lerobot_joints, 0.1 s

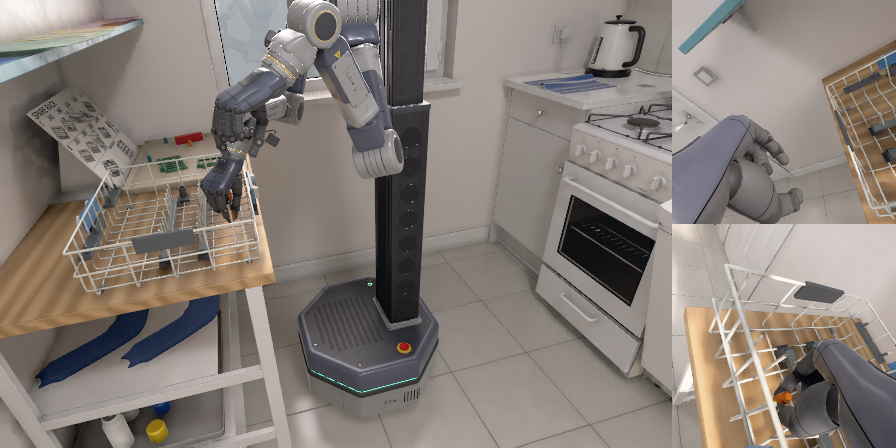R joints -41 31 -24 69 0 -62 20, 391 229 878, 0 0 -100, 71 70 0, 0, tips 12 36 124, 17 53 125, 7 45 63, -10 43 56, -22 42 51. L joints 91 28 -36 128 45 -102 -7, 344 421 1097, 17 0 -98, -95 -26 -17, 17, tips 15 -24 124, 15 -69 125, 6 -43 75, -10 -41 66, -21 -40 59. Torso joints 672. Base. Camera 339 1111 1328, -19 -85 -50, -97 25 -6
{"right_j1.pos": -40.6, "right_j2.pos": 30.7, "right_j3.pos": -23.6, "right_j4.pos": 69.4, "right_j5.pos": -0.1, "right_j6.pos": -62.4, "right_j7.pos": 20.3, "right_grip.pos": 0, "right_thumb_x.pos": 11.9, "right_thumb_y.pos": 36.4, "right_thumb_z.pos": 124.1, "right_index_x.pos": 16.8, "right_index_y.pos": 53.3, "right_index_z.pos": 124.8, "right_middle_x.pos": 6.9, "right_middle_y.pos": 44.9, "right_middle_z.pos": 62.7, "right_ring_x.pos": -10.0, "right_ring_y.pos": 42.9, "right_ring_z.pos": 55.9, "right_little_x.pos": -21.8, "right_little_y.pos": 41.5, "right_little_z.pos": 51.2, "left_j1.pos": 91.0, "left_j2.pos": 27.8, "left_j3.pos": -35.7, "left_j4.pos": 128.1, "left_j5.pos": 45.2, "left_j6.pos": -102.2, "left_j7.pos": -7.2, "left_grip.pos": 18, "left_thumb_x.pos": 15.0, "left_thumb_y.pos": -24.2, "left_thumb_z.pos": 124.1, "left_index_x.pos": 15.1, "left_index_y.pos": -69.1, "left_index_z.pos": 125.0, "left_middle_x.pos": 5.9, "left_middle_y.pos": -43.3, "left_middle_z.pos": 74.5, "left_ring_x.pos": -10.0, "left_ring_y.pos": -40.6, "left_ring_z.pos": 66.3, "left_little_x.pos": -21.0, "left_little_y.pos": -39.5, "left_little_z.pos": 59.5, "t1.pos": 672.5, "forward.pos": 0.0, "left.pos": 0.0, "turn_left.pos": 0.0}

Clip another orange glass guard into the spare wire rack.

{"right_j1.pos": -40.5, "right_j2.pos": 30.7, "right_j3.pos": -23.5, "right_j4.pos": 68.7, "right_j5.pos": -0.2, "right_j6.pos": -62.2, "right_j7.pos": 20.3, "right_grip.pos": 0, "right_thumb_x.pos": 24.1, "right_thumb_y.pos": 56.6, "right_thumb_z.pos": 116.7, "right_index_x.pos": 18.7, "right_index_y.pos": 40.7, "right_index_z.pos": 119.8, "right_middle_x.pos": 6.9, "right_middle_y.pos": 44.9, "right_middle_z.pos": 62.7, "right_ring_x.pos": -10.0, "right_ring_y.pos": 43.1, "right_ring_z.pos": 55.4, "right_little_x.pos": -21.4, "right_little_y.pos": 41.5, "right_little_z.pos": 51.3, "left_j1.pos": 91.0, "left_j2.pos": 27.9, "left_j3.pos": -35.6, "left_j4.pos": 127.9, "left_j5.pos": 45.3, "left_j6.pos": -102.1, "left_j7.pos": -7.3, "left_grip.pos": 18, "left_thumb_x.pos": 14.8, "left_thumb_y.pos": -24.1, "left_thumb_z.pos": 123.9, "left_index_x.pos": 15.1, "left_index_y.pos": -69.2, "left_index_z.pos": 125.0, "left_middle_x.pos": 5.9, "left_middle_y.pos": -44.1, "left_middle_z.pos": 75.3, "left_ring_x.pos": -10.0, "left_ring_y.pos": -40.6, "left_ring_z.pos": 66.3, "left_little_x.pos": -20.9, "left_little_y.pos": -39.5, "left_little_z.pos": 59.5, "t1.pos": 672.2, "forward.pos": 0.2, "left.pos": -0.1, "turn_left.pos": 0.0}
